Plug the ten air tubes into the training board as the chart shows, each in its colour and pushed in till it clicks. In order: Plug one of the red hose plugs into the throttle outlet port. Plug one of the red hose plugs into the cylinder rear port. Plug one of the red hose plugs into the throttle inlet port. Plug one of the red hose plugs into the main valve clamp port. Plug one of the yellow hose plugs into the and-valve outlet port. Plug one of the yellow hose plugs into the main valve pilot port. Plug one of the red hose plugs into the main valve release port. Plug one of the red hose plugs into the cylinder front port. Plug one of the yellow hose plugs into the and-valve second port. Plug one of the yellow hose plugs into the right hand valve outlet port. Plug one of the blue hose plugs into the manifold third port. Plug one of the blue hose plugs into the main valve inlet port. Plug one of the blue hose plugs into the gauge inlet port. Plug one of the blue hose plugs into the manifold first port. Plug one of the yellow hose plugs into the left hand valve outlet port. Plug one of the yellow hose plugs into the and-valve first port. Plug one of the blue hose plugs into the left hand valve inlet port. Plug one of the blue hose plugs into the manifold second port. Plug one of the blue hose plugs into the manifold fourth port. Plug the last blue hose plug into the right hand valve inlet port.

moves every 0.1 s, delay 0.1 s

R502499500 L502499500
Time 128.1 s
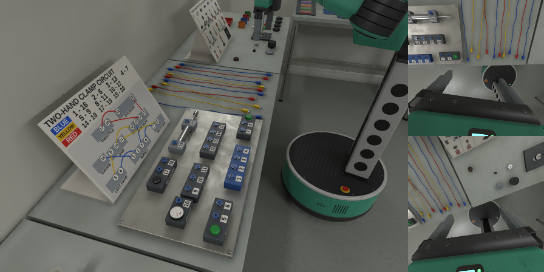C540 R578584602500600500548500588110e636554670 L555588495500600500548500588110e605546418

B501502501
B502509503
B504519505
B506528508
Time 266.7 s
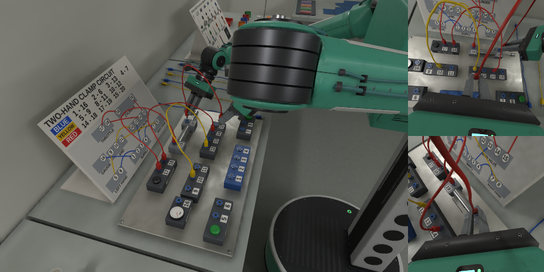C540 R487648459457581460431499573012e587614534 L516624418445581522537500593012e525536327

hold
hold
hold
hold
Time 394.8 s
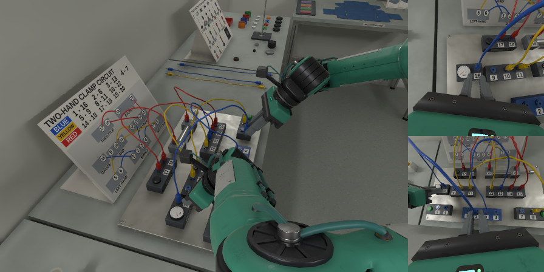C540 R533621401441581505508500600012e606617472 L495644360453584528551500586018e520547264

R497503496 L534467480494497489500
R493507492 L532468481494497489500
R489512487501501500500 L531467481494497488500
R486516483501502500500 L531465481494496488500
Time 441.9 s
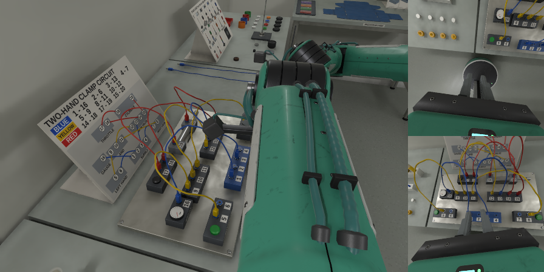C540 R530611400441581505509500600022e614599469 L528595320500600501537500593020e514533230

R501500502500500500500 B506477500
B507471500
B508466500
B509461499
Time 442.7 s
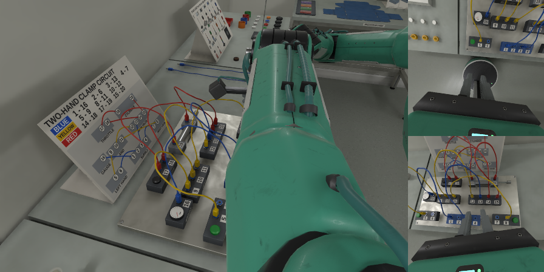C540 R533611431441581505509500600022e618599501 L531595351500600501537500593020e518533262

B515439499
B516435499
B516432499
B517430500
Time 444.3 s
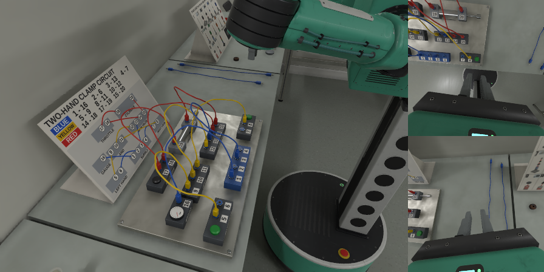C540 R546611551441581505510500600022e631599621 L543595471500600500537500593020e529533382

B514442499
B513446499
B512451500
B511456500
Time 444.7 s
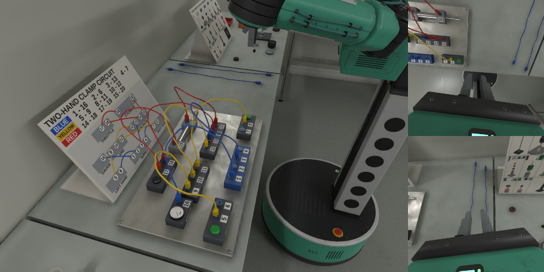C540 R549611573441581506510500600022e633599639 L545595493500600500538500593020e531533401

B510461500
B508465500
B507471500
B506477500
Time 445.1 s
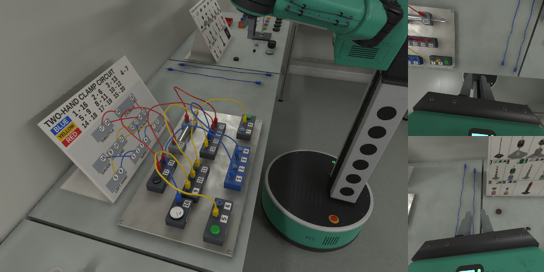C540 R551611592441581506510500600022e635599659 L547595511500600500538500593020e533533421

B504483500
B502489500
B501495500
hold
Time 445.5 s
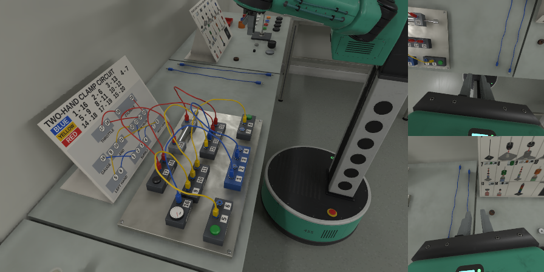C540 R551611598441581506510500600022e635599665 L548595518500600500538500593020e534533426

hold
hold
hold
R498499500503497500500
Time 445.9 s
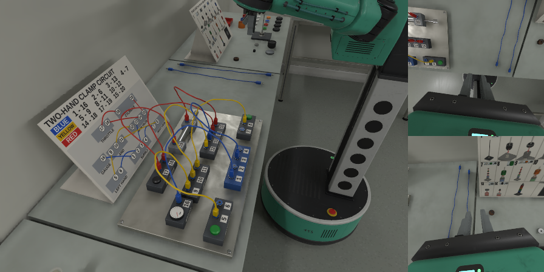C540 R551611598441581506510500600022e636599665 L548595518500600500538500593020e534533426

R494498499506494499504
R489498497510490498500
R485498496512488497500
R483498497513487497500
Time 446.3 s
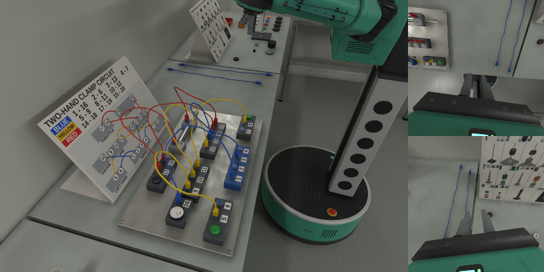C540 R548611598442581508499490599026e630597663 L548595518500600500538500593020e534533426

R483498497514486498500
R484498498514486498500
R484497497514486498500
R484497497514486497500
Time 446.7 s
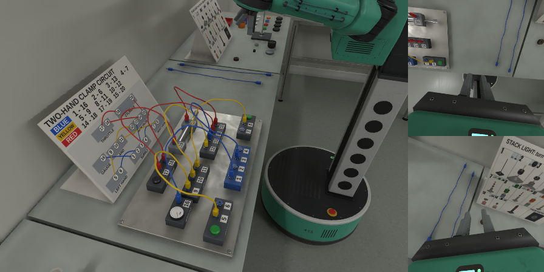C540 R540610597443581513479471593026e622594661 L548595518500600500538500593020e534533426

R483498497514486497500
R483498498514487498500
R484498497513487498505
R484498497513486497500
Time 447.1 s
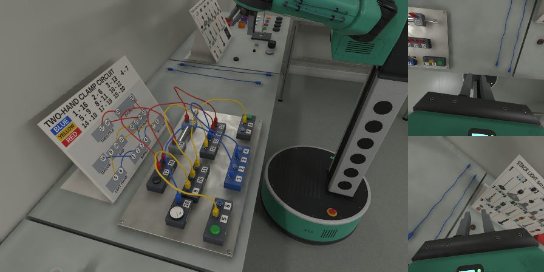C540 R533610596443580518460454580027e615590658 L548595518500600500538500593020e534533426

R484497497514486497500
R483497498514486498500 L503504500499500498500
R483497498513486498500 L505510500499499496505
R483498497513486498500 L507517500498499493500
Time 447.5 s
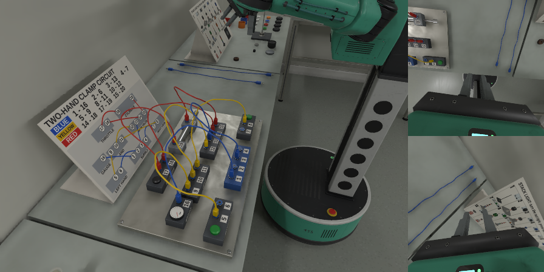C540 R525609595442579522444442559031e609585656 L549596518502600500537500593020e533534427

R483498496514486498500 L509520501497499492500
R483498497514486497500 L510522503497499491500
R483497498514487497500 L510522505497499490500
R483497498513487498500e488486494 L510522505497499490500
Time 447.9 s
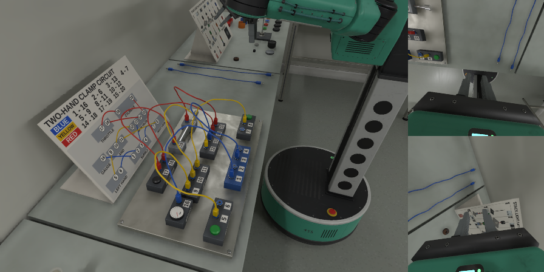C540 R518609594441577526431436534031e604581653 L552605519514599496536499593025e530541430

R483497497513486498504 L510522505497499491500
R484497498514486498500 L510521505497499491504e494514514
R484497497514486498500 L509521506497499490503
R483497498513486497500 L509521507497499490500
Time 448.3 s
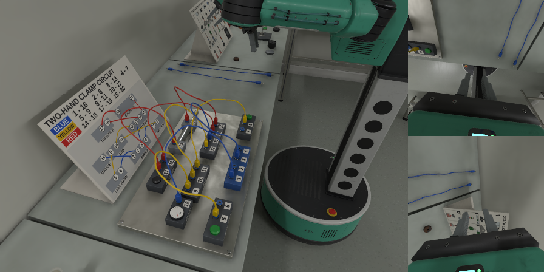C540 R510608593438573529425434507035e600575651 L555614521527596491534499594028e528547435

R482497497513486497500 L510521508496499491500
R483497497514486498500 L510520509497499491500
R484496497514486498500 L510520510497499490500
R484496497514486498500 L510519510497499490500
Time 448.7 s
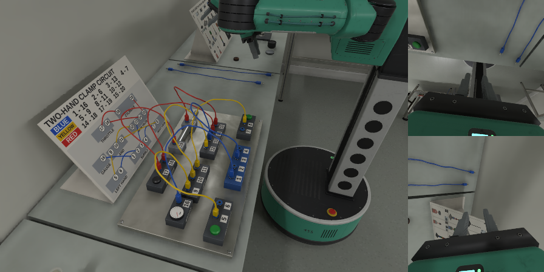C540 R503607592436570530424438482035e597572648 L558622524539591488533499594028e526553441

R483496497513487498500 L509519511497499491504
R484497497513487497500 L508518511497499491500
R484496496514486497504 L508518510497499491500
R483496496514486498500 L508518510497498490500e499520518
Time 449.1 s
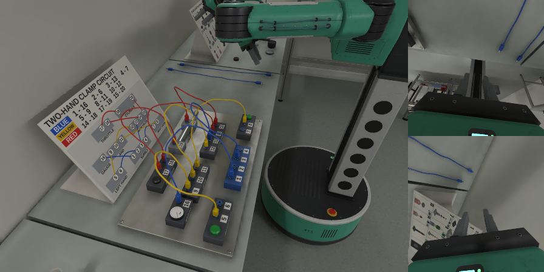C540 R495606591432567530428448453037e592567644 L562631529553583484531499595032e524564449

R483497496513486498500 L508518511497498490503e499518519
R483496496513486498500e492490491 L508518512497499491500e500521520
R483497497514486497500 L507518513497499491500e501523520
R483494497514486498500 L507517514497499492500e502521520
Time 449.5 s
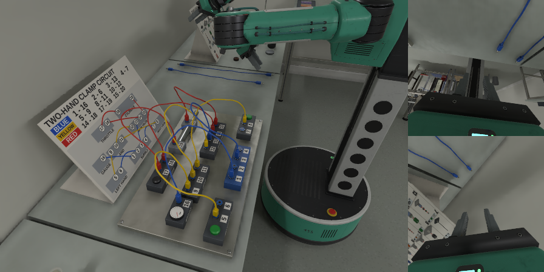C540 R487605589428563529439462430039e589562641 L565639534565574481529499596035e524572457

R484499495513486497500 L507519513497499493503
R483498496513486498500 L508518515498499493500
R483497496514486498500 L508518517498499494500
R484498496514486497500 L508518518498499495500
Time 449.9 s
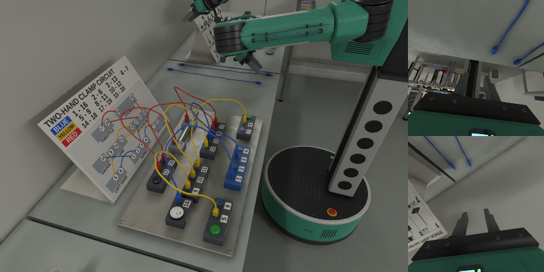C540 R480605588425561526454480414039e587559638 L568647540573565479528499596038e526581465

R484497497513487497500 L508516518498499495500
R487498498511489498500 L507513515499500496500
R491498498508492499500 L505509511500500497505
R496498498504496500500 L502504505
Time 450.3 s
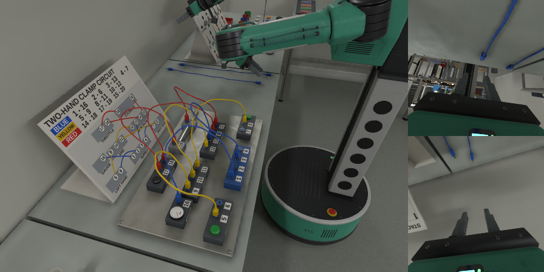C540 R473604587423559524469498405039e584556634 L570653547577560478527500596038e528588473

L501501501500499500497
L501499499500500500500
L501499499500500500500
hold
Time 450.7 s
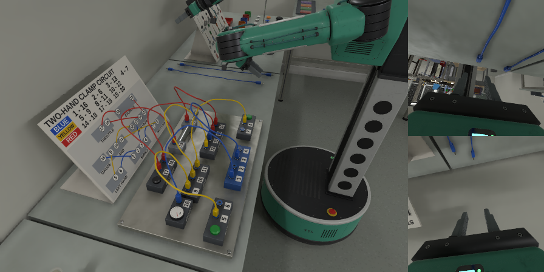C540 R472604586422558523471500404039e584556634 L571654548578559478527500596040e528588473

hold
hold
R501499500
hold
R501499501
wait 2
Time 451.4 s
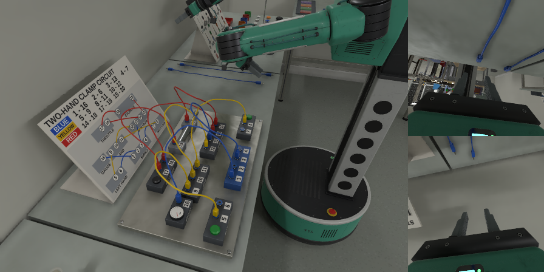C540 R472604587422558523471500404039e584556634 L570654548578559478527500596040e528588473

R501499499
L501500500500500500483
L501502500500501500500
L501504500500502500500
L500507500500502500500
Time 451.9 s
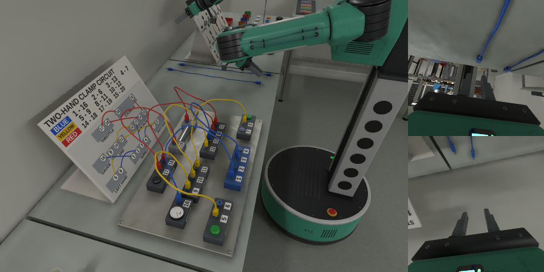C540 R472604587422558523471500404039e584556634 L570655548578559477528500596023e528589474

L500509500500502500500
L501511499500502500500e503504509
L502512499500502500500
L501512500
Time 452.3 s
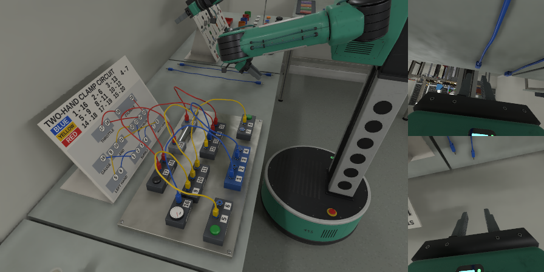C540 R472604587422558523471500404039e584556634 L570660548577558475531500595023e529590476

L501512500
L501510500
L501508500
L501505500
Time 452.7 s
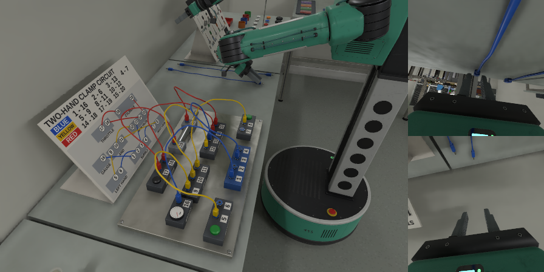C540 R472604587422559523471500404039e584556634 L570664548577558475531500595023e530593477

L501504499
hold
hold
hold
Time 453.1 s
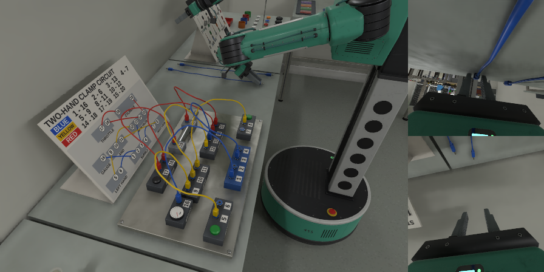C540 R472604587422558523471500404039e584556634 L570666548577558475531500595023e531594477

L500499500500500501477
hold
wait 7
L502500500
hold
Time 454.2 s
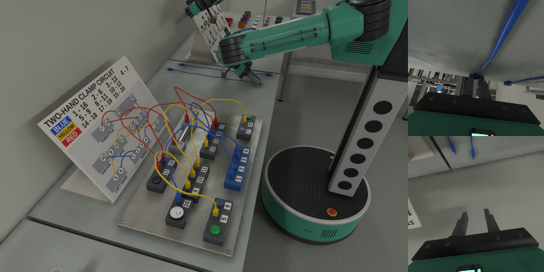C540 R472604587422558523471500404039e584556634 L570666548577559475531500595012e531594478

L501499500
hold
L501498499
L502493498501501502500
L504486497502501505500
